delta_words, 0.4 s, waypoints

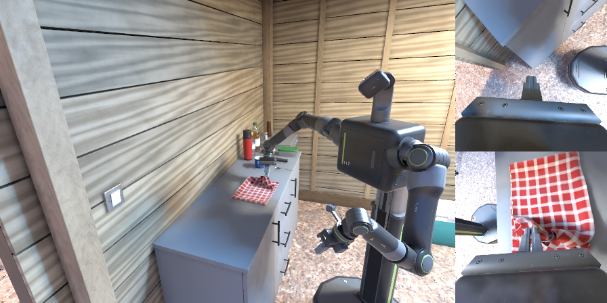R 220 751 1583, -16 82 -54, -90 10 42, 2. L 291 670 755, -41 83 37, 89 29 34, 0. Camera 830, -2 34 94, 100 6 0

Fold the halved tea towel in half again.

R left 3 up 1 near 2 tipnear 2 tipleft 1 open 3 L right 0 tipaway 0
